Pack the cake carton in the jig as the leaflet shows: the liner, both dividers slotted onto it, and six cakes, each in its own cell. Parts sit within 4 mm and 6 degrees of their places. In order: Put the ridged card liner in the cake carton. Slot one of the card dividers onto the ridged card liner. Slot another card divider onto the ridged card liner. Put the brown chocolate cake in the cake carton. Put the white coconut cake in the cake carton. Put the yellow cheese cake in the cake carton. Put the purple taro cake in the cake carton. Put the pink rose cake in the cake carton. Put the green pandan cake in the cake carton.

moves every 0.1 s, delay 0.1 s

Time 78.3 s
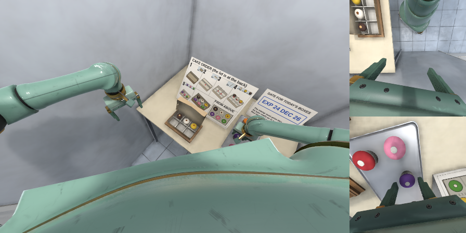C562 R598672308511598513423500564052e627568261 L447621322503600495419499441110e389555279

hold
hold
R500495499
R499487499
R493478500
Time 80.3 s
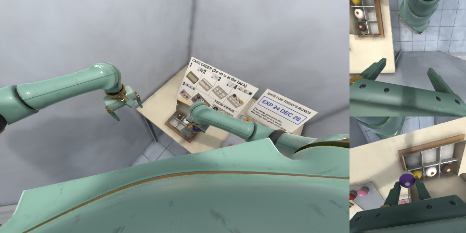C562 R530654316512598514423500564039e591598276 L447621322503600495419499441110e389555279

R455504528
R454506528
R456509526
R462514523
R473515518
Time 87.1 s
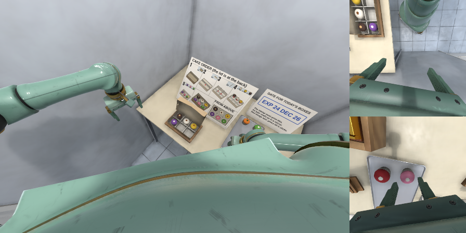C562 R586669293505598517404500527052e630563260 L447621322503600495419499441110e389555279

R499508500e497505503
R499504500e499502503
hold
R500500499
hold
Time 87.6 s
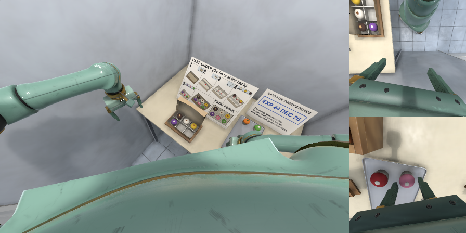C562 R586672293505598517404500527052e628566261 L447621322503600495419499441110e389555279

hold
R500500500500500500485
hold
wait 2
R500498500
R500491500
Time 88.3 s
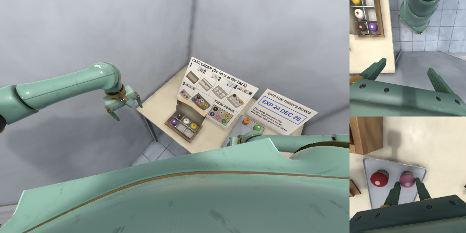C562 R586672293505598517404500527039e628566261 L447621322503600495419499441110e389555279

R498482501
R488473505
R477469509500501500500
R466472513500503500500
R457478516500505500500
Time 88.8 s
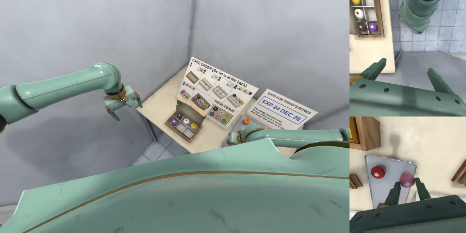C562 R580660295505598517404500528039e630562262 L447621322503600495419499441110e389555279

R452484518500506500500
R450489518500507500500
R450493519500509500500
R450495519500512500500
R450496519500514500500e454538519
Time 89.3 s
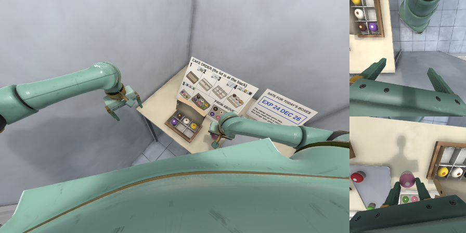C562 R553654306508598516410500543039e613585269 L447621322503600495419499441110e389555279

R450497520500515500500e450533521
R451499521500513500500
R452502522500510500500
R453505522501507500500
R454508522501505500500
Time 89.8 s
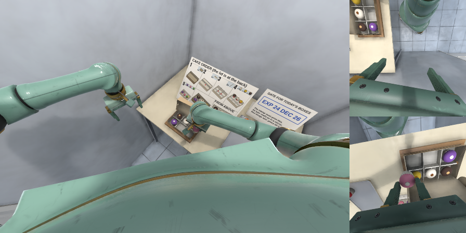C562 R527655317511599513421501561039e587598280 L447621322503600495419499441110e389555279

R459513520501503501500
R465516517501502501500
R478515511
R490511506
R498507503
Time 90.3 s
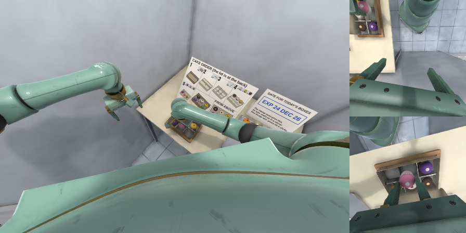C562 R513661325511598513423500564039e570601285 L447621322503600495419499441110e390555279

R499504501
R499501500500500500500
hold
hold
hold
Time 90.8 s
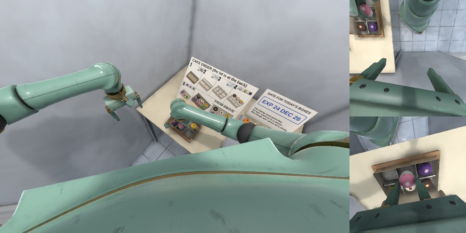C562 R512662325511598513423500564039e569601285 L447621322503600495419499441110e389555279

R501506500
R501512500
R501516500
R500517500
R500513500
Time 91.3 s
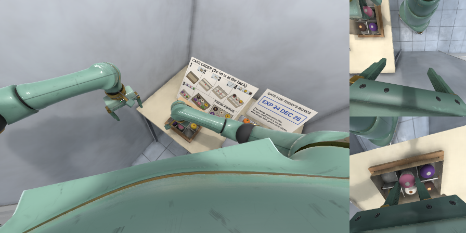C562 R512668326511598513423500564039e569601284 L447621322503600495419499441110e389555279

R500508500
R500504500
R500503500
hold
hold
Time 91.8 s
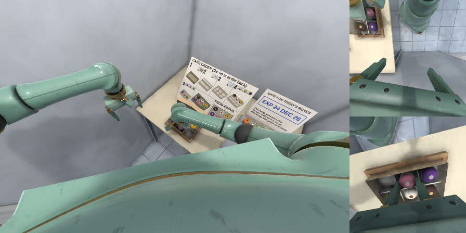C562 R512671326511598513423500564039e567601284 L447621322503600495419499441110e389555279

hold
R500500500500500500504
hold
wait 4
R500491498
R502482496e509498502
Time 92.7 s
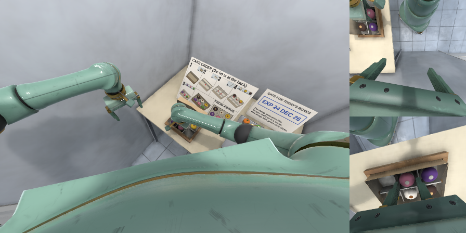C562 R512671326511598513423500564043e567601284 L447621322503600495419499441110e389555279

R513476491500500501500
R526476485500500500509
R538478480
R545482478
R551485478
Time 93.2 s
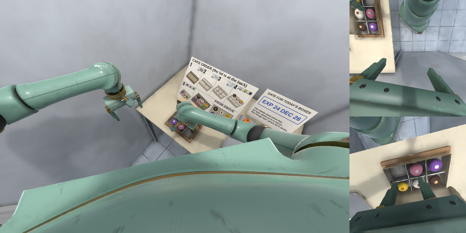C562 R521660320510598514423499564052e580600281 L447621322503600495419499441110e389555279

R555487480
R557491483
R558496489
R559501495
R559505500e541462490
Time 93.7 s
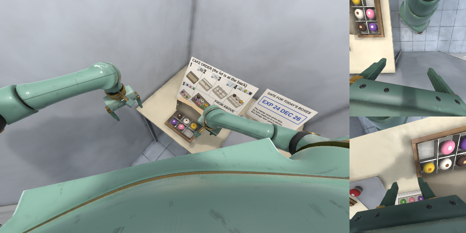C561 R552655311511598514423499564052e611586270 L447621322503600495419499441110e389555279

R557509504
R557511507
R557510508
R558507508
R558505507
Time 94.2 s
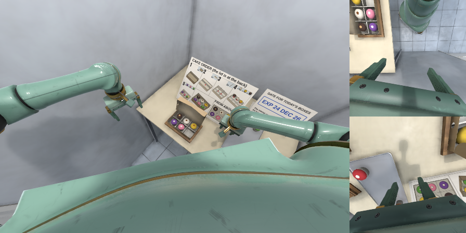C562 R581660313511598513423500564052e625569266 L447621322503600495419499441110e389555279

R558504507
R557505508
R556506510
R555508511
R556508512
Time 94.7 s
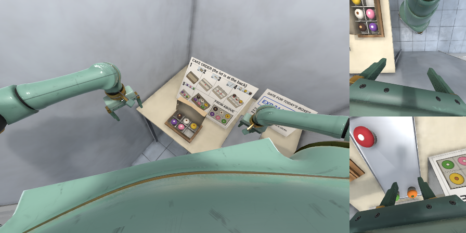C562 R611663317511599513423500564052e630558265 L447621322503600495419499441110e389555279

R552507511
R545505510500500500500
R532504507
R519502504
R509500502
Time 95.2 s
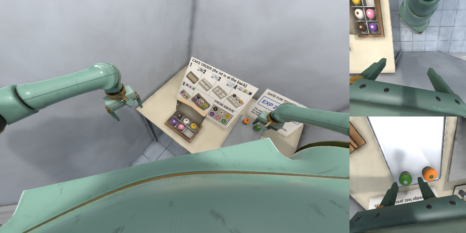C562 R633666322510599513423500564052e630559266 L447621322503600495419499441110e389555279

R505499501
hold
hold
hold
R500507499
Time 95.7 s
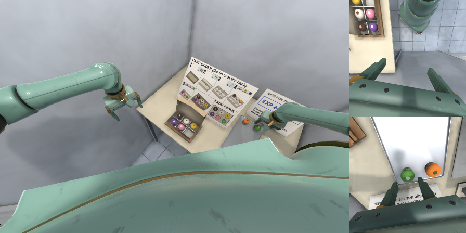C562 R635666323511599513423500564052e630559266 L447621322503600495419499441110e389555279

R500513500
R500514501
R500510501500500499500
R500506500
R500503500
